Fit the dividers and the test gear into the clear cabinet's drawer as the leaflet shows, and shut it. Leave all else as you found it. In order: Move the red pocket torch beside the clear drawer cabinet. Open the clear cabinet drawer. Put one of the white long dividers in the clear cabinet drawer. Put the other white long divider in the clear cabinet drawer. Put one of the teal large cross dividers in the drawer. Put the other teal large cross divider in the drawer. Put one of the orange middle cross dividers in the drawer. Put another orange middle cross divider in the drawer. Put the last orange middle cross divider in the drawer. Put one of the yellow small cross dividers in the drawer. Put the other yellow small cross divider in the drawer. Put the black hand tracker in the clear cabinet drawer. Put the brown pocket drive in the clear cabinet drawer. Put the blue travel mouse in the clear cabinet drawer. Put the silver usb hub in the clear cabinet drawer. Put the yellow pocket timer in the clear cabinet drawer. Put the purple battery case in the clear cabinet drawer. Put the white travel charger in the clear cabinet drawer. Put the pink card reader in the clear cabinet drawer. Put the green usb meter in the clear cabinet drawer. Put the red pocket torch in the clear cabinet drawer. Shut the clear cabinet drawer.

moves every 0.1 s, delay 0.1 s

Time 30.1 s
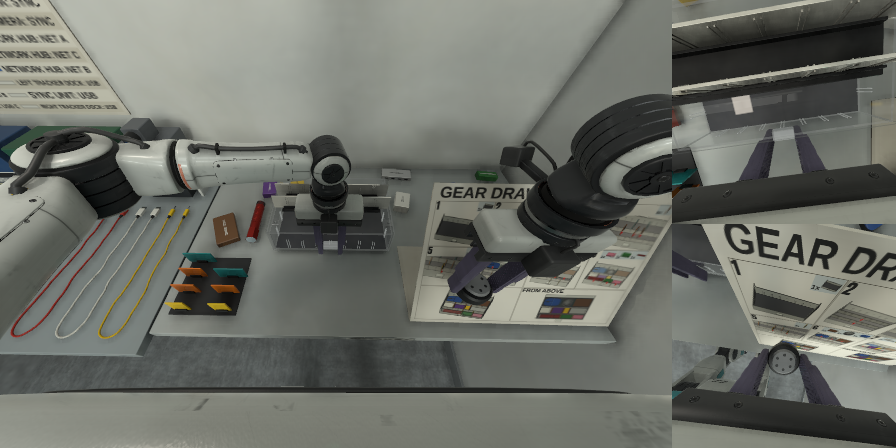C552 R559592288500600502600500500056e628532262 L496620325500600499600500498036e426543302 E500552

hold
L500500500500500500500
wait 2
L500500495
L500500489
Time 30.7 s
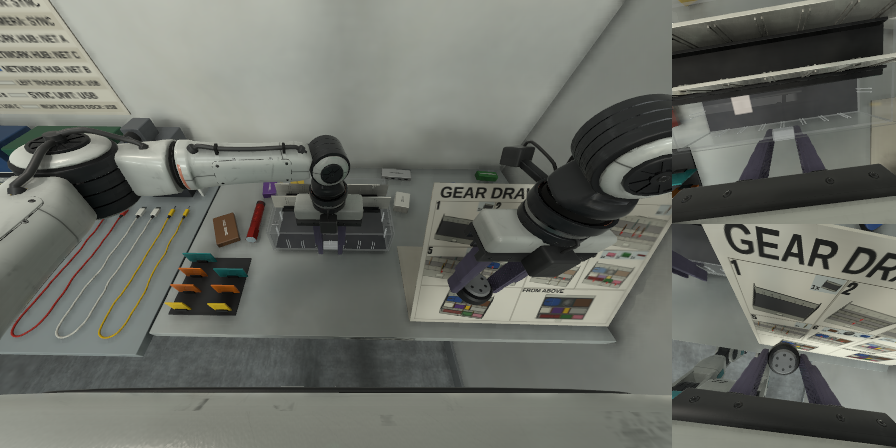C552 R559592288500600502600500500056e628532262 L496620325501600499600499498036e425543302 E500552

L500500481
L500500475e495497499
L500499473
L500499474
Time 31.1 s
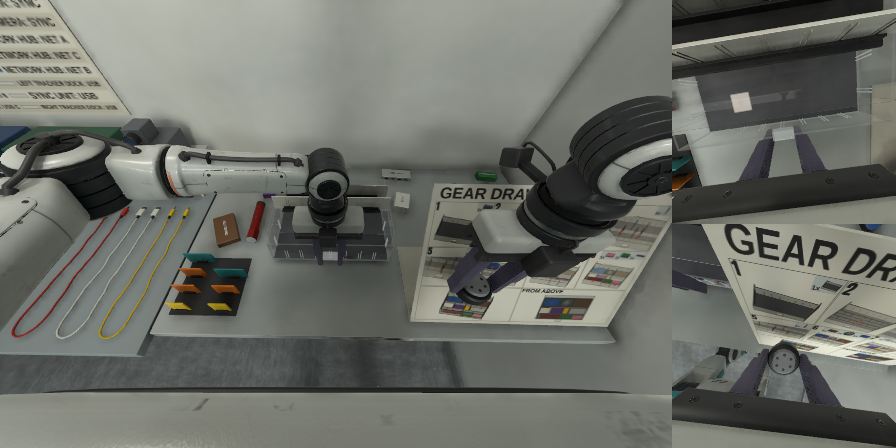C552 R559593288500600502600500500056e628532262 L496621316501600500600499498036e423543301 E500552

L500499473
L500499473
L500499473
L500499474
